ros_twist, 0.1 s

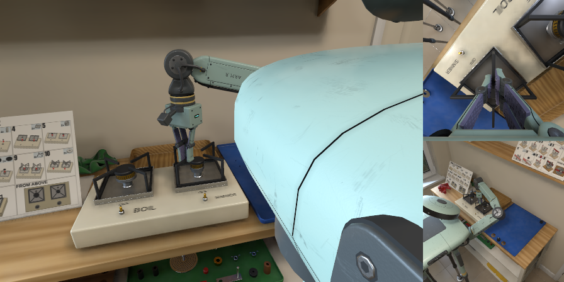R 595 221 156, 0 0 -100, 68 74 0, 6. Base. Camera 6 233 443, 91 -13 -39, -15 -99 -4

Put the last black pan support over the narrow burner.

twist: {linear: {x: 0.001, y: 0.001, z: -0.022}, angular: {x: 0.00, y: 0.00, z: 0.00}}
gripper: {position: 0.000}
cmd_vel: {linear: {x: 0.000, y: 0.000}, angular: {z: 0.00}}
